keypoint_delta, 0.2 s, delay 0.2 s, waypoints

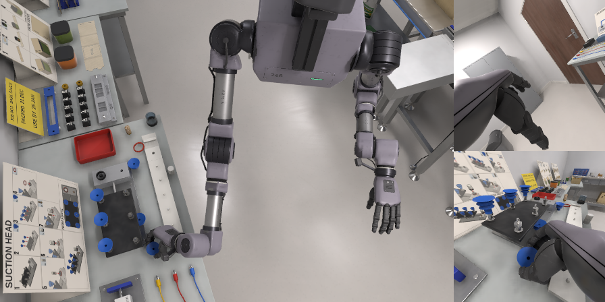R -246 1269 338, -47 84 -27, -50 0 87, 34, tips 15 21 124, 23 71 125, 5 70 125, -11 40 61, -27 37 55. L 486 1124 404, -6 87 -50, 10 50 86, 96, tips 15 12 123, 26 -105 124, 5 -106 125, -16 -106 122, -40 -102 103. Base. Camera 1306, 1 87 50, 100 -1 0

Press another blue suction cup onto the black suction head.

R495427508517503500518503465t504530491i499483495m500485494r500502495l500501497 L500500500 B500500500
